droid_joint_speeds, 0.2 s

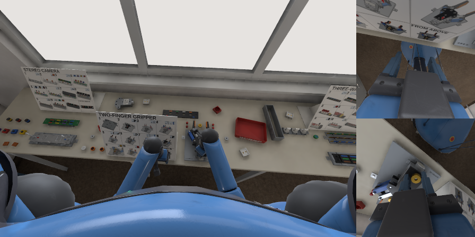R joints -17 -10 111 0 -101 153, 360 -128 77, 0 0 -100, -70 72 0, 31. L joints -26 -16 121 0 -104 23, 305 107 101, 0 0 -100, -5 -100 0, 72. Torso joints 776. Base. Camera 98 2 886, 51 1 -86, 2 -100 0

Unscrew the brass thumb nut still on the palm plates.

[0.00, 0.00, -0.01, 0.00, 0.00, 0.68, 0.81, 0.00, 0.00, 0.00, 0.00, 0.00, 0.00, 0.23, 0.000, 0.000, 0.000, 0.00]
